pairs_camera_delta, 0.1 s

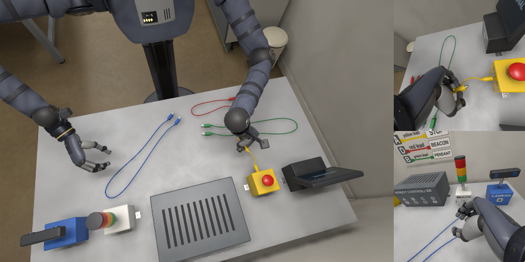R -319 95 702, 68 26 69, 3 92 -38, 26, tips 15 26 124, 21 67 125, 4 68 125, -12 68 122, -28 70 109. L 184 70 777, -11 69 71, -75 41 -52, 2, tips 17 -34 106, 19 -57 107, 7 -45 63, -10 -43 56, -22 -42 51. Base. Camera 826, 2 -38 -92

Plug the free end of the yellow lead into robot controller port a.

R: position x=+0 y=+0 z=+0 grip=-1 thumb thumb_x=+0 thumb_y=-1 thumb_z=+0 index index_x=+0 index_y=+0 index_z=+1 middle middle_x=+0 middle_y=+0 middle_z=+0 little little_x=+0 little_y=-1 little_z=+0 | L: position x=-53 y=+9 z=-2 rotation rx=-4.8 ry=-4.1 rz=+7.5 grip=-2 thumb thumb_x=+1 thumb_y=-9 thumb_z=-5 index index_x=+1 index_y=+8 index_z=-5 middle middle_x=+0 middle_y=+0 middle_z=+0 ring ring_x=+0 ring_y=+1 ring_z=+0 little little_x=+0 little_y=+0 little_z=+0 | base forward=+0 left=+0 turn_left=+0.0
